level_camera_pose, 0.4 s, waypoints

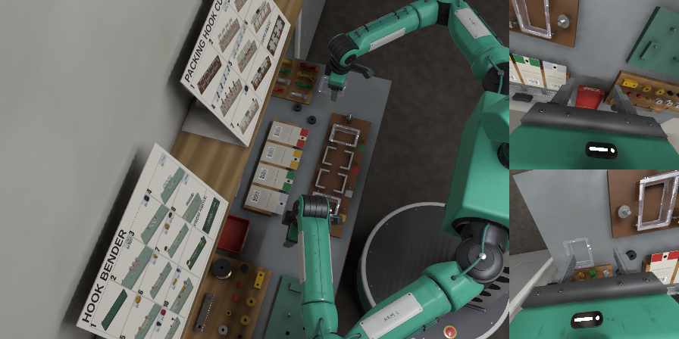R 200 1677 1050, 1 100 0, -31 0 -95, 74. L 33 1623 542, -25 97 5, -22 -1 -97, 74. Base. Camera 1755, -4 91 41, 100 4 0
R550919512501600500469500405074 L508906386475597505478499403074 B500500500

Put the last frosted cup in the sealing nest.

R548929524500600500469500405074 L489908369460592506483499401074
